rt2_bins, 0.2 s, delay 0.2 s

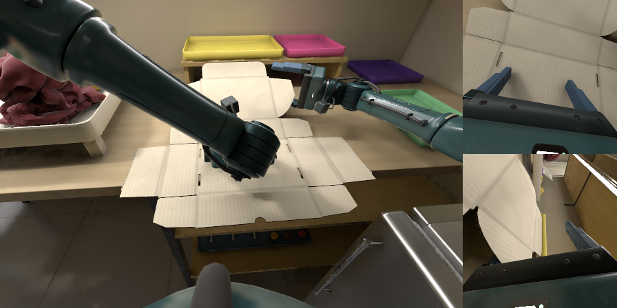R 667 -170 101, 42 91 1, -26 11 96, 99. L 463 -44 18, 72 1 -70, 1 -100 0, 110. Base. Head -4 42. Camera 112 -6 339, 74 -5 -67, -7 -100 0

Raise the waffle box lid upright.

0 121 127 134 127 109 136 64 128 128 128 128 128 128 0 128 128 128 128 128
